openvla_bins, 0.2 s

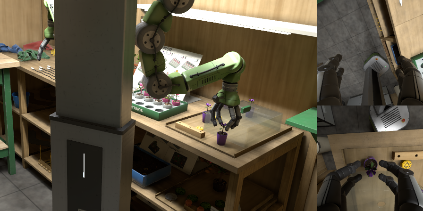R 265 77 1451, -8 94 33, -69 -29 67, 41, tips 19 -28 147, 18 29 147, -18 28 146, -18 -29 147. L -508 -237 1751, -7 94 33, 93 -5 36, 126, tips 18 74 147, 18 -74 147, -18 -74 147, -18 74 147. Base. Camera 1473, 8 -94 -33

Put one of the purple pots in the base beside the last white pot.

128 140 132 128 127 127 83 128 128 128 128 128 128 128 128 128 128 128 128 128 128 128 128 128 128 255 128 128 128 128 128 128 128 128 128 128 128 128 128 128 128
